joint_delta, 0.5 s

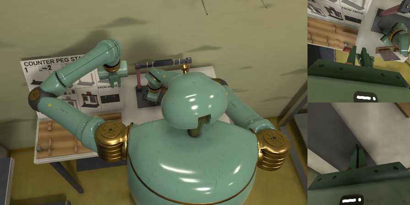R joints 79 -19 -107 48 -119 84 -31, 448 131 20, 0 0 -100, -98 22 0, 3. L joints 81 65 -59 127 147 -138 -56, 370 289 273, 0 0 -100, 19 -98 0, 16. Torso joints 359. Base. Camera -277 90 1232, 51 3 -86, 6 -100 0

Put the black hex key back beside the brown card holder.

R542533508603497523553497 B500500500
